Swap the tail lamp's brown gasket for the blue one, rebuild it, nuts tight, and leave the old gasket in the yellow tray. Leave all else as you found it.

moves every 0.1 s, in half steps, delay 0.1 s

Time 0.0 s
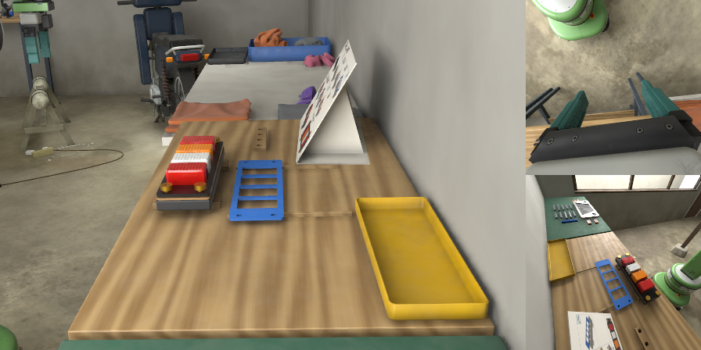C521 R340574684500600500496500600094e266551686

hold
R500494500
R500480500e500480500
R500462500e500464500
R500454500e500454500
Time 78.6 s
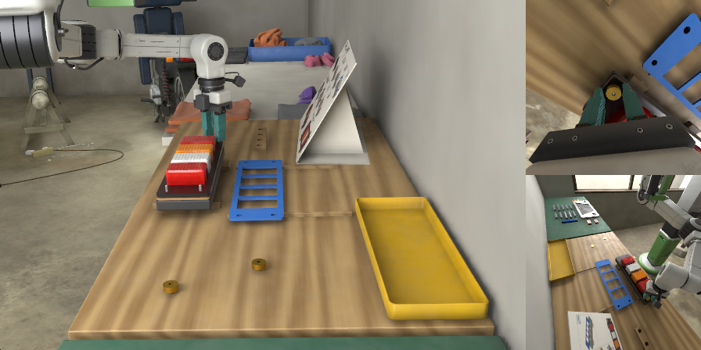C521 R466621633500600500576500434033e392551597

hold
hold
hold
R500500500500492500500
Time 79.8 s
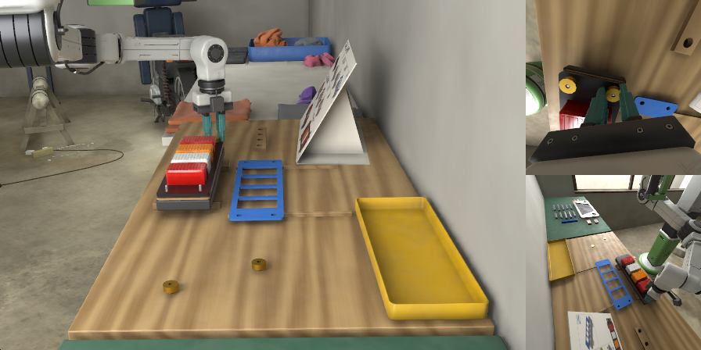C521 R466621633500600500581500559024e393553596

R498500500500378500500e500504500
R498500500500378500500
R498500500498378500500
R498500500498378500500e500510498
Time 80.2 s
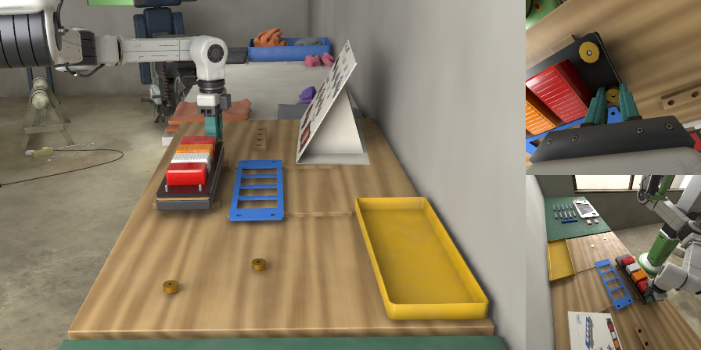C521 R466621633500600500505499600024e392556596

R498500500498378501500
R498500500498378501500
R498500500498378500500e499514496
R498500500498378500500
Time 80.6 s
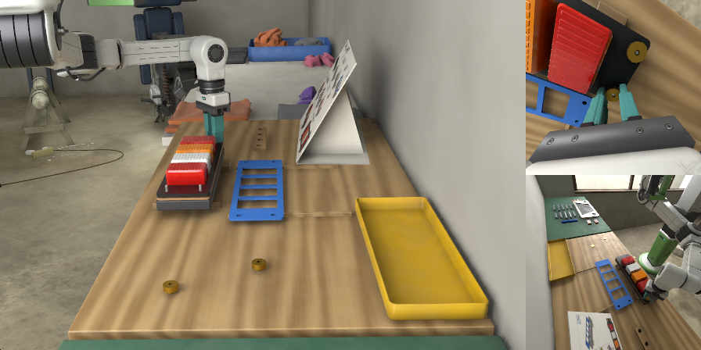C521 R466621633500600501426500567024e393558595

R498500500498378500500e500508498
R498500500498378500500
R498500500498378500500
R498500500498378500500e499518494
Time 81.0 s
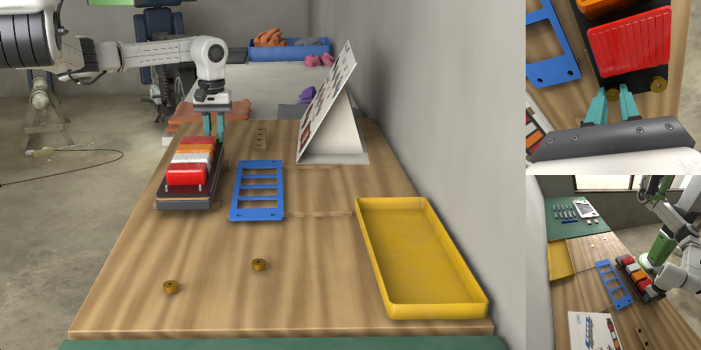C521 R466621633500600501401500485024e393561595

R498500500498378500500
R498500500498378500500e501514496
R498500500500378500500
R498500500500386500514
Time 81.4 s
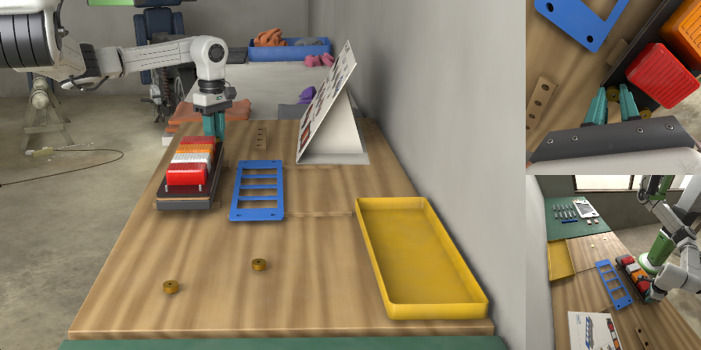C521 R466621633500600500450500414024e393564594

R498500500500426500508e501510496
hold
hold
R500500500500508500500
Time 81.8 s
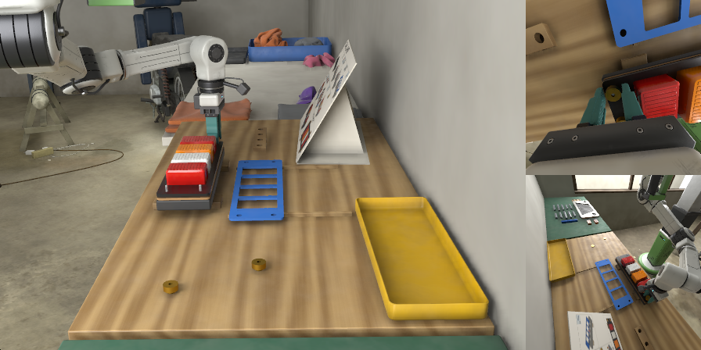C521 R466621633500600500491500400032e393565593

R500500500500550500500
R500500500500594500500e499484506
R500498500500616500500
R500498500500622500500
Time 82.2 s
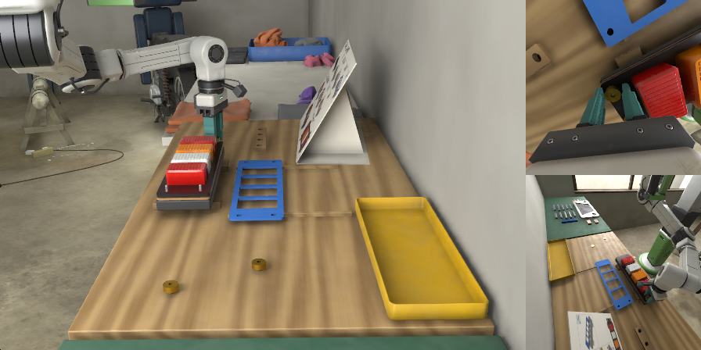C521 R466622633500600500448500414032e393563594

R500500498500622500500e499482506
R500500500500622500500
R500498500500622500500
R502498499500622500500e499486504
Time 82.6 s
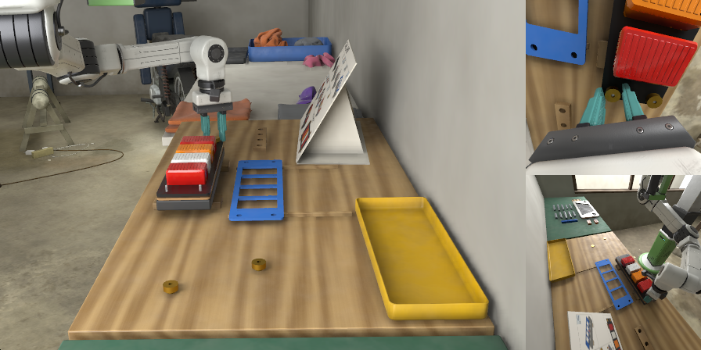C521 R466621633500600500401500486032e393560595

R500498500500622500500
R498498500500622500500e497484503
R500500500500622498500
R500500500500622498500
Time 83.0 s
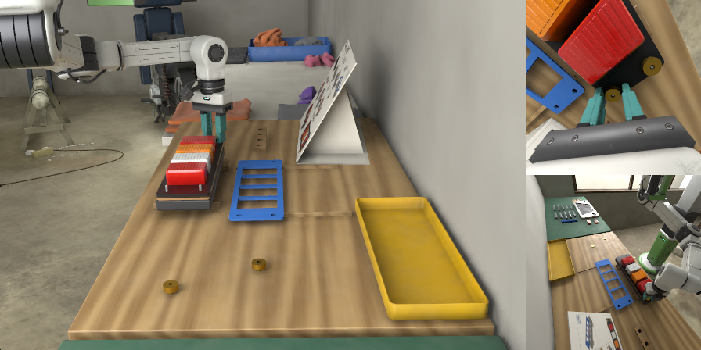C521 R466621633500600500435500576032e393557596

R500500500502622500500e499486504
R500498500502622500500
R500498500500622500500
R500500500500620500500e501488502
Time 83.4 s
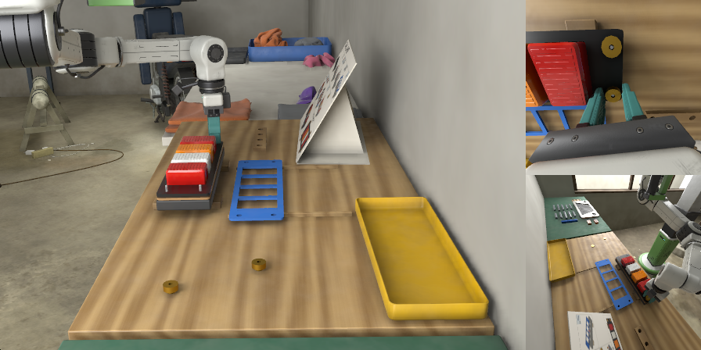C521 R466621633500600500519500598032e393555596

R500500500502620500500
R500498500502622500500
R500500498500622500500e500492502
R500500500500622500500
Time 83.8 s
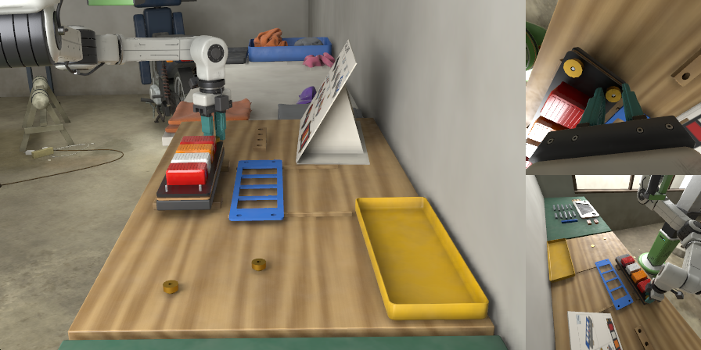C521 R466621633500600500588500548032e393553597

R500498500500622500500e500488502
R500498500500622498500
R498500500500622498500
R498500500500614500468e501492502
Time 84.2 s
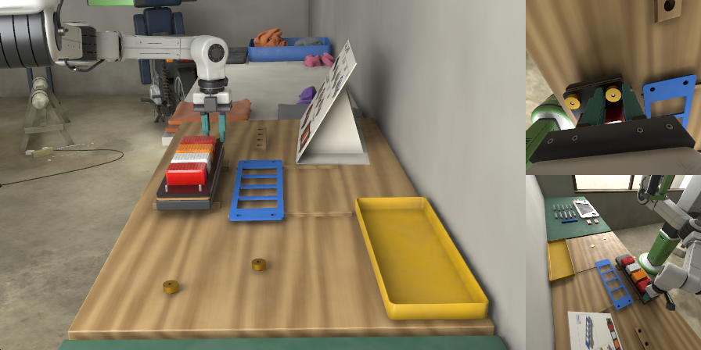C521 R466621633500600500596500472032e393551597

R500500500502572500500
R500498500500526500500
R500498500500504500500
R500498500
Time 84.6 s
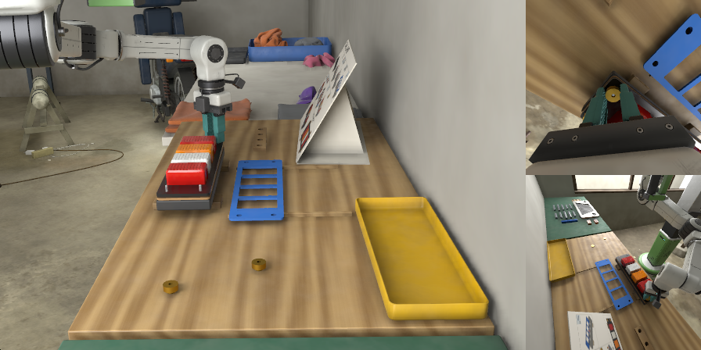C521 R466621633500600500575500434025e393550597

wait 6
R500498502
hold
hold
R500498502500450500500
R500498502500402500500
R500498502500380500500e499506498
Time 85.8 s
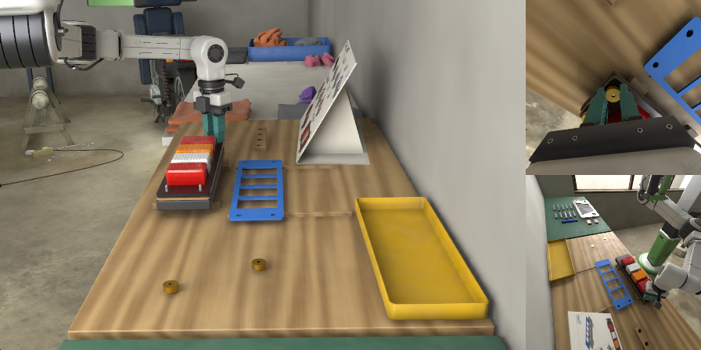C521 R466621633500600500588500453025e393551597

R500498502500376500500
R500498502498376500500e502500500
R500498502498376500500
R500498502500376500500
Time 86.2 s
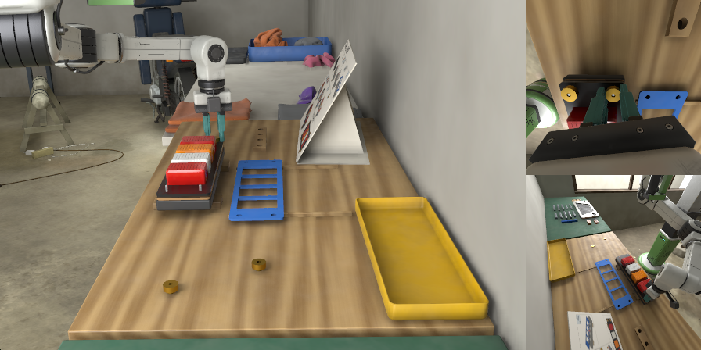C521 R466621633500600500592500539025e393552597

R500498502500378500500
R498498501500378500500e497508497
R498498501500376500500
R498498501500376500500e499508498
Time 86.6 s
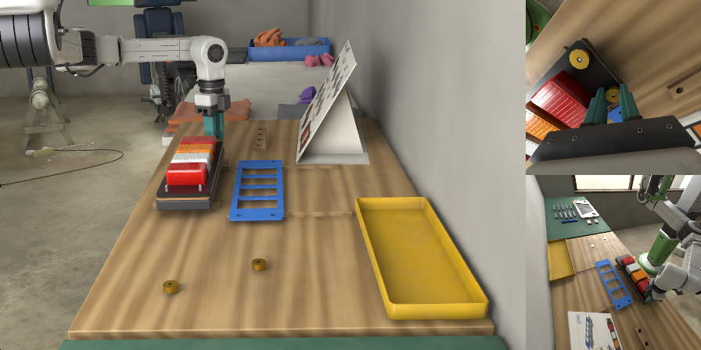C521 R466621633500600500528500596025e393555596

R498498501498376500500
R498498501498378500500e499508498
R498498500498378500500
R498498500498376500500e500510498
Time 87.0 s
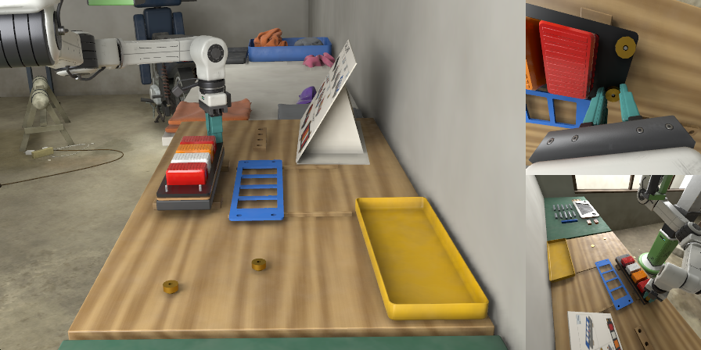C521 R466621633500600501443500582025e393557596

R498498500498376500500
R498498500498378500500e500510498
R498498500498378500500
R498498500498378500500
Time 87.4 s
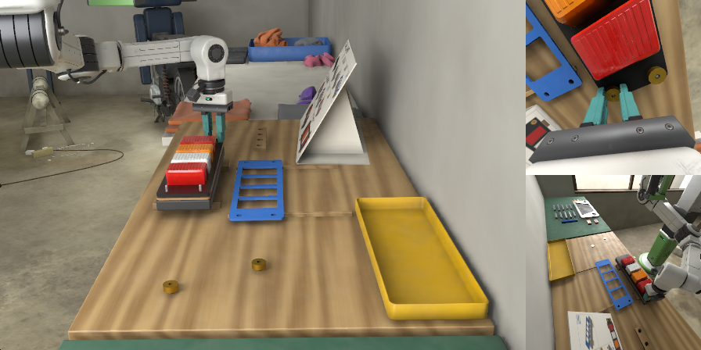C521 R466621633500600501400500507025e393559595

R500498500499378498500e501514496
R500498500499378498500
R500498500499378498500e501514496
R500498500500378500500
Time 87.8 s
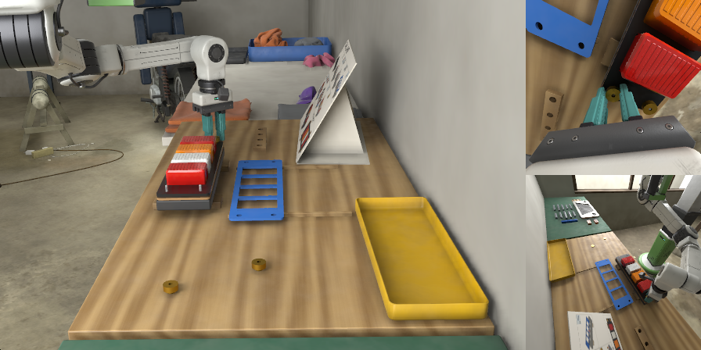C521 R466621633500600500432500427025e393562594

R500500500500386500514
R500500500500426500507e501508496
hold
hold
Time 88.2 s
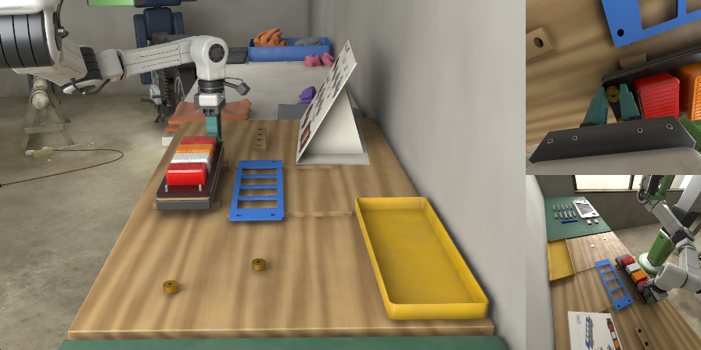C521 R466621633500600500491500400025e394564593

hold
R500498500
R500498500500508500500
R500498500500550500500
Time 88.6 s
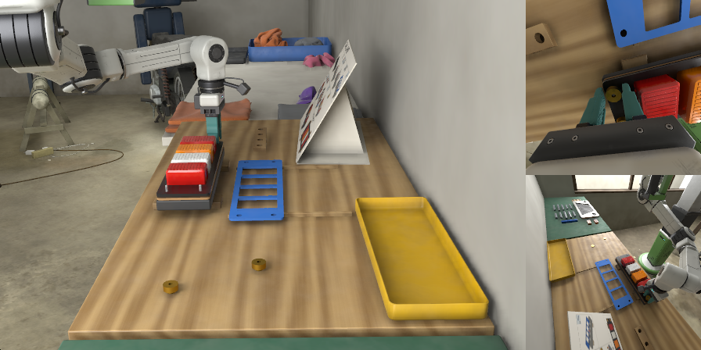C521 R466621633500600500490500400032e394564593

R500498500500594500500
R498498500500616500500e495484505
R498500500500620500500
R500498500500622500500e497480505
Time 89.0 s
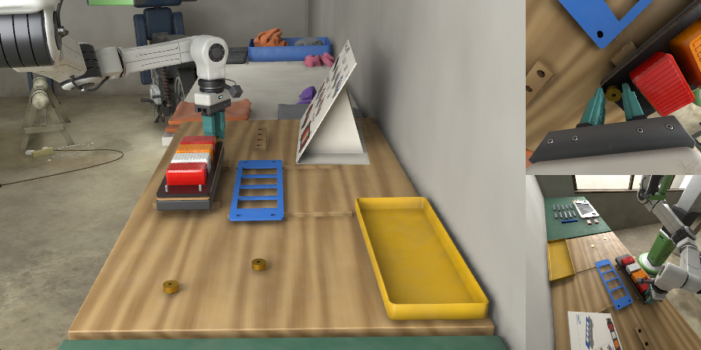C521 R466621633500600500431500428032e393562594

R500498500500622500500
R500498500500622500500e499480506
R500500498500622498500
R500498500500622500500
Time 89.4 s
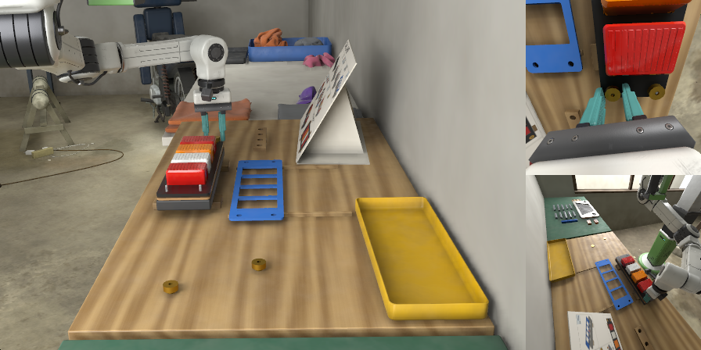C521 R466621633500600500400500509032e393558595

R500498500500622500500e501484504
R500498500502622500500
R498498500502622500500
R500500498500622500500e500490502
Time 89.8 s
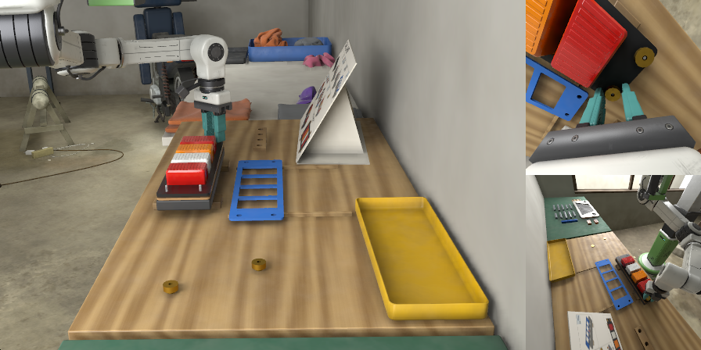C521 R466621633500600500444500583032e393556596

R502500500500622500500
R500500500500622500500
R498500500500622500500e500490502
R500498500500622500500
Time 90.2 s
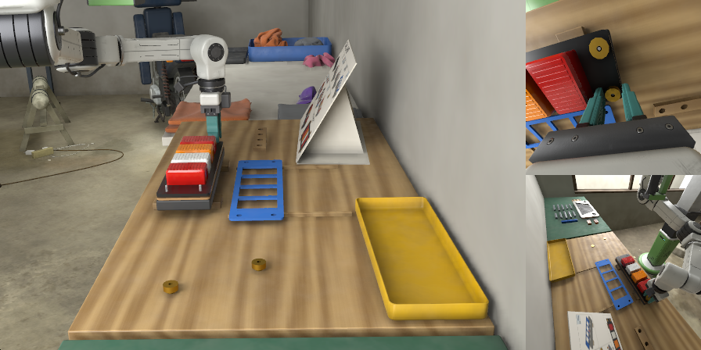C521 R466621633500600500529500596032e393554596

R500498500502620499500e501488504
R500500498502620499500
R498498500500622500500
R500498500500622500500e501490502
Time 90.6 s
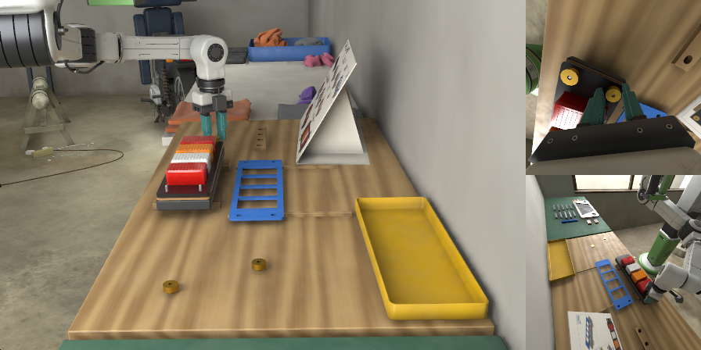C521 R466621633500600500593500538032e393552597

R500500500500622500500
R500500500502622500500
R500500500500614500468e500494500
R500498500500572500500
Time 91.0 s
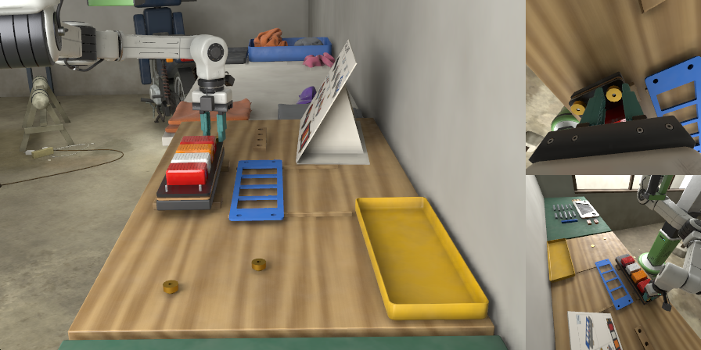C521 R466621633500600500588500452032e393550597

R500498500500528500500
hold
hold
hold
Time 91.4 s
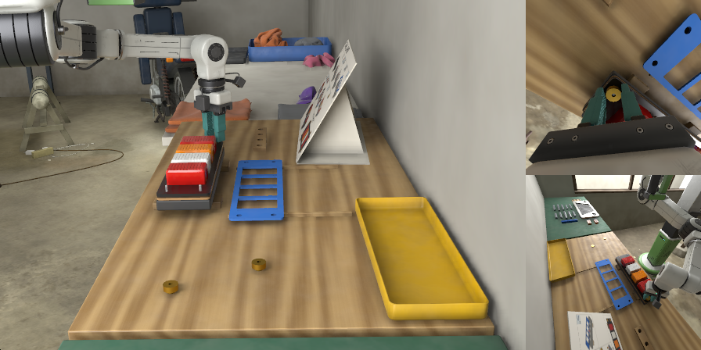C521 R466621633500600500575500434024e393550597

hold
hold
R498500500500492500500
R498500500500450500500
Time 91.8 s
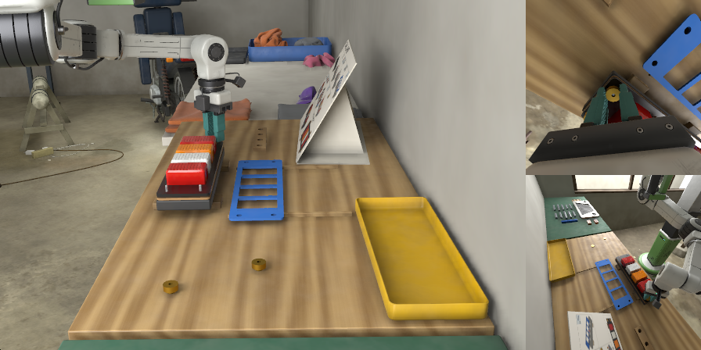C521 R466621633500600500576500436024e393550597

R498500500500406500500e498504500
R498500500500382500500
R498500500500378500500e498504500
R500500500498378500500
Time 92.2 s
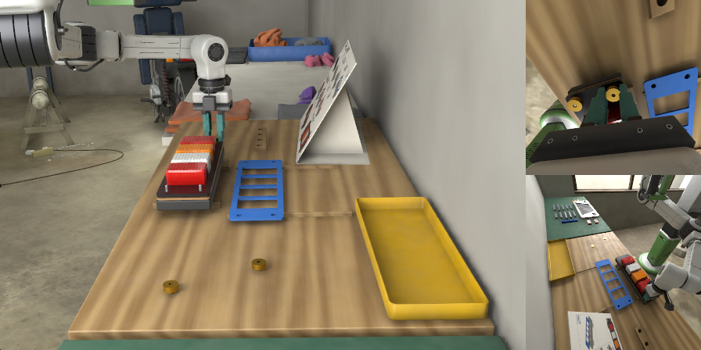C521 R466621633500600500600500507024e393551597

R500500500498378500500
R500500500500378500500e499506498
R500500500500378500500
R500500500500378500500
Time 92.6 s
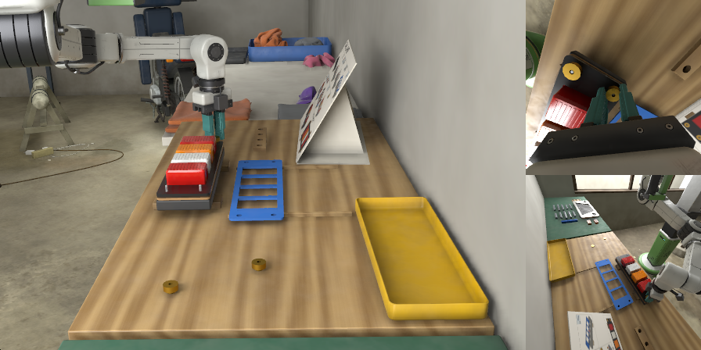C521 R466621633500600500557500582024e393553597

R500500500500378500500e499510498
R500500500500378500500
R500500500498378500500e499508498
R500500500498378500500
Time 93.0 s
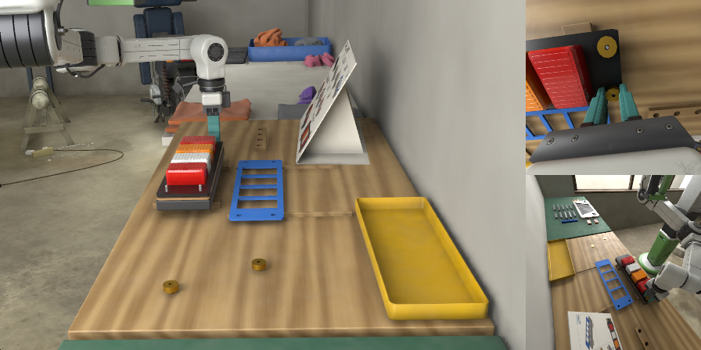C521 R466621633500600500472500596024e393555596

R500500500498378500500e500508498
R500500500498378500500
R500500502500378500500
R500500502500378500500e501512496
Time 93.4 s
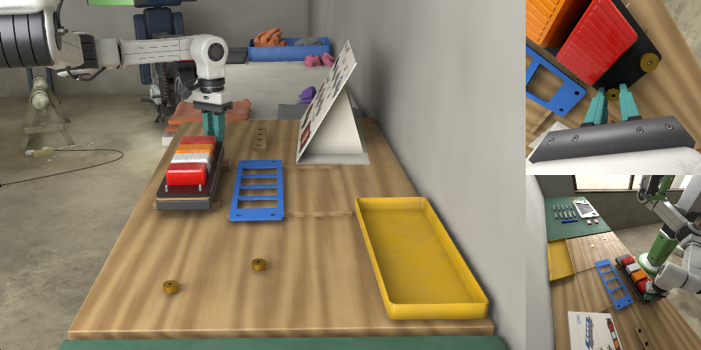C521 R466621633500600500408500539024e393558595

R500502502498378500500
R500502502498378500500e499512496
R500502502500378500500
R500502502500378500500
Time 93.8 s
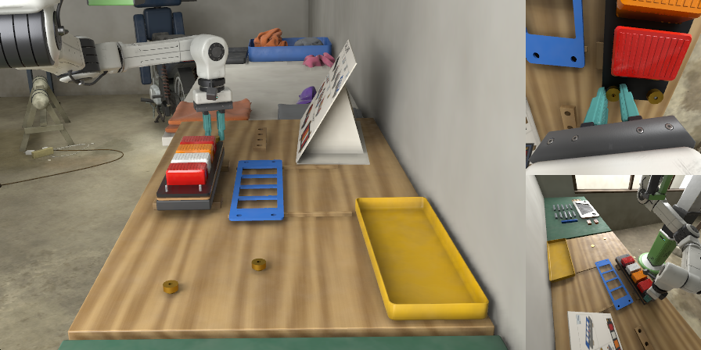C521 R466621633500600500412500453024e393560595

R498502501500378500500e499514496
R498502501500378500500
R498502501500386500514
R498502501500426500508
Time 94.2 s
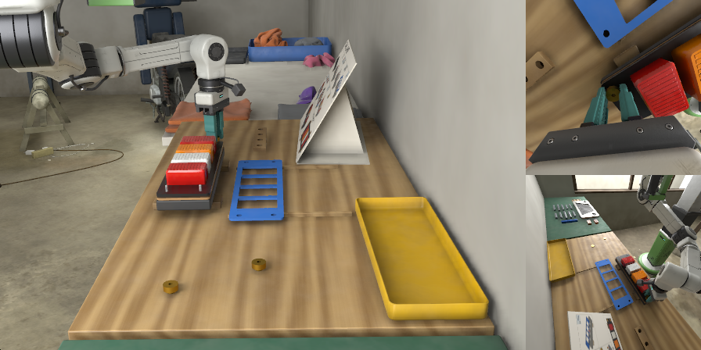C521 R466621633500600500479500402024e394564594

hold
hold
R500500498500500500500
hold
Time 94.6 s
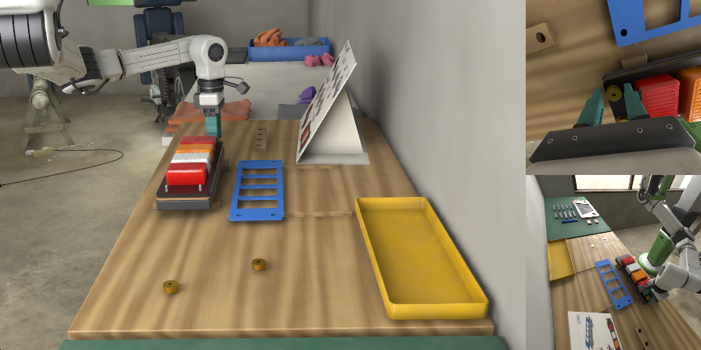C521 R466621633500600500491500400032e394565593

hold
R500498500
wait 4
R500500500500550500500e499488504
R500500500500598500500
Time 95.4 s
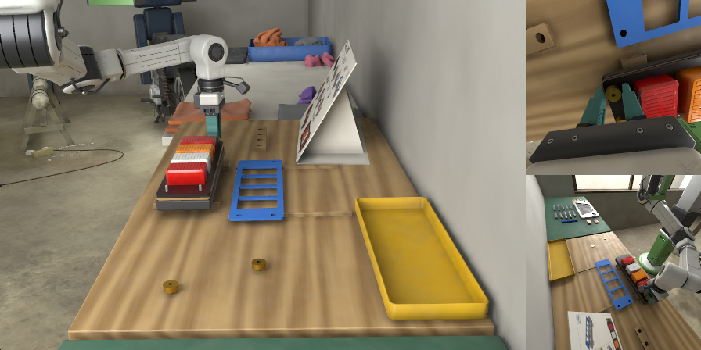C521 R466621633500600500487500401032e394564594

R500498500500620500500e495480505
R500500498500622500500
R500498500502622500500e497482505
R500498500500622500500
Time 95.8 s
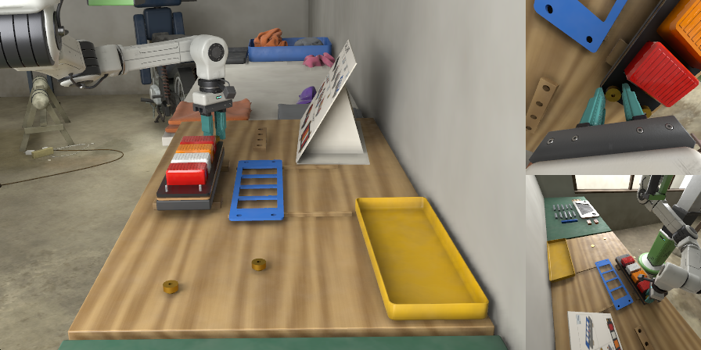C521 R466621633500600500411500455032e393560595

R500498500500622500500e499484504
R500500500500622500500
R500500500500622500500e497484503
R500500500500622500500
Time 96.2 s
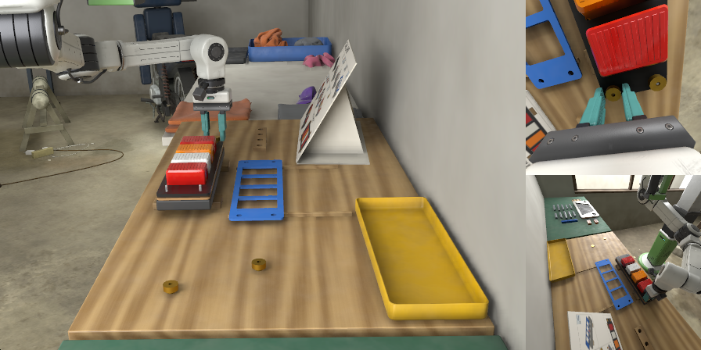C521 R466621633500600500405500531032e393557596

R500498500502622500500
R500498498500622500500e496488501
R500500500500620500500
R500500500500620500500e500488502
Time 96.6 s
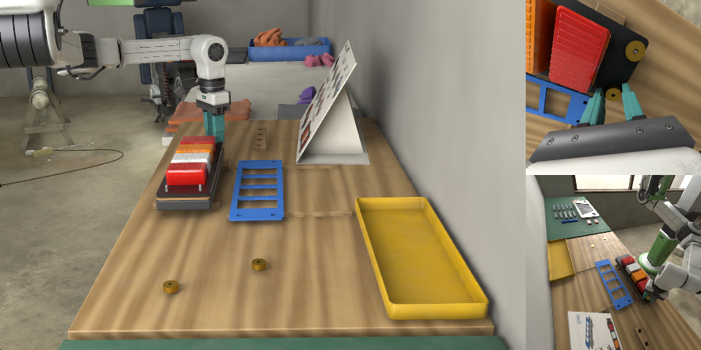C521 R466621633500600500464500593032e393555596

R500498500500622500500
R498498500502622500500e499486504
R500500500500622498500
R500500500500622498500
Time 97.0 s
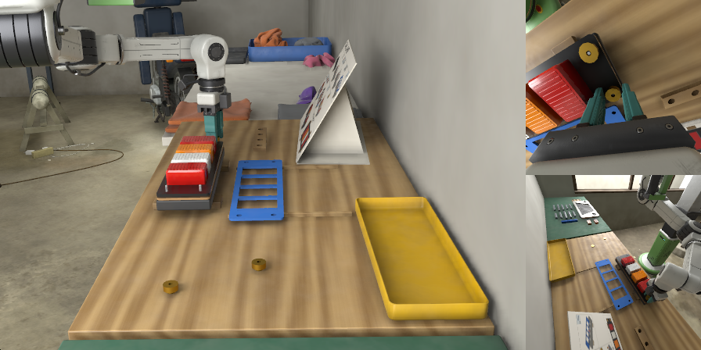C521 R466621633500600500549500587032e393553597

R500500500500622500500e501488502
R500500500502622500500
R500498500502622500500
R498500500500622500500e498496500
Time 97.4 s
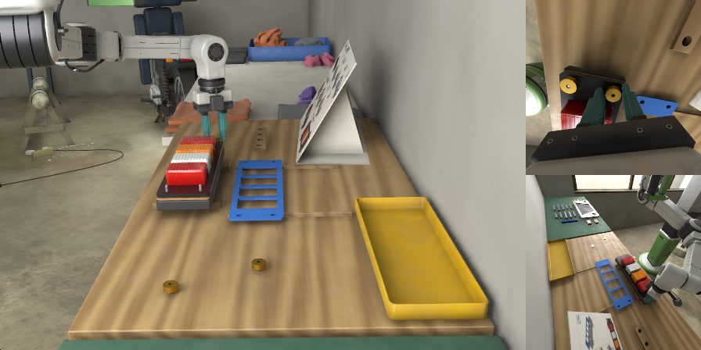C521 R466621633500600500599500516032e393551597

R500498500500622500500
R500498500500612498468e500490502
R500500498500572498500
R498500500500528500500
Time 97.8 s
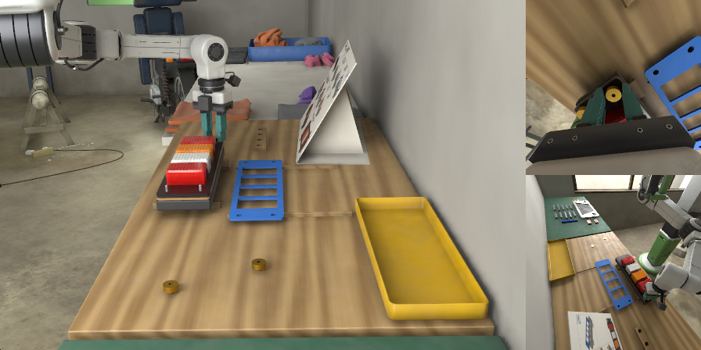C521 R466621633500600500577500436032e393550597

R500500500
hold
hold
R500498500500492500500
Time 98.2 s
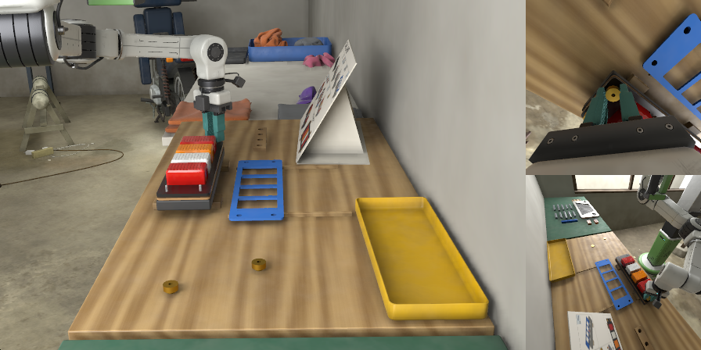C521 R466621633500600500575500434025e393550597

R500498500500450500500
R500498500500406500500
R500498500500384500500e500504500
R500500500500378500500
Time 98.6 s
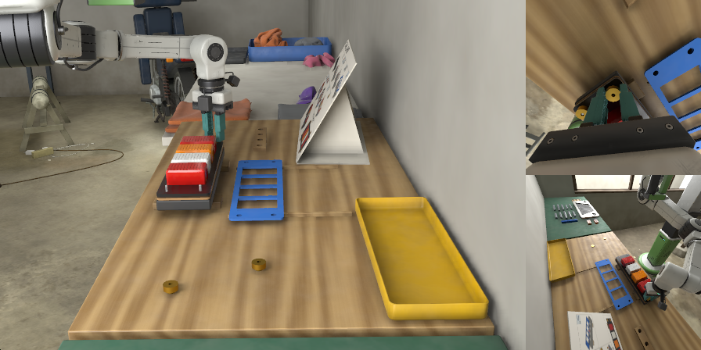C521 R466621633500600500597500474025e393551597

R500500500498378500500e502502500
R500500500498378500500
R500500500498378500500
R500500500500378500500
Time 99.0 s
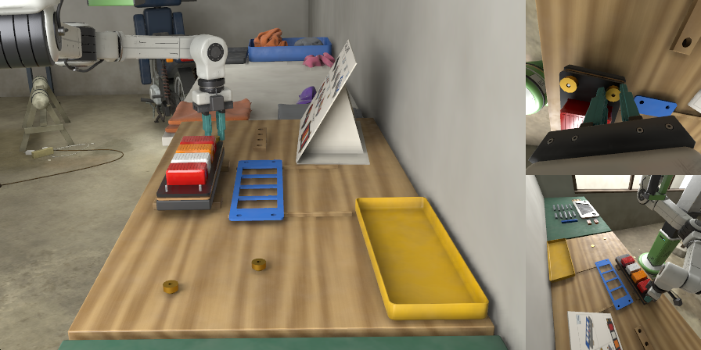C521 R466621633500600500581500559025e393552597

R500500500498378500500e499508498
R500500500498378500500
R500500500498378501500
R498500500498378501500e502508499
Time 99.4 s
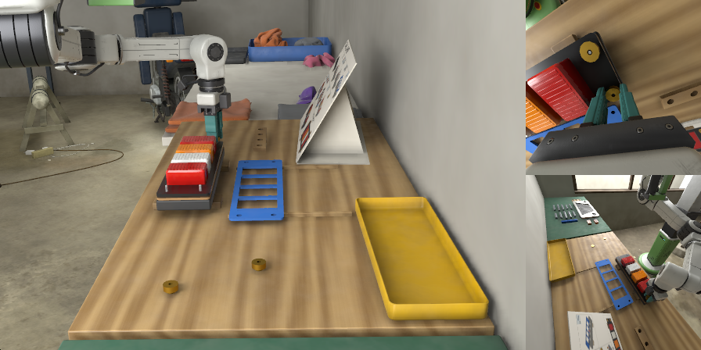C521 R466621633500600500505500600025e393555596

R498500500498378500500
R498500500498378500500
R500500500498378500500e502508499
R500500500498378500500
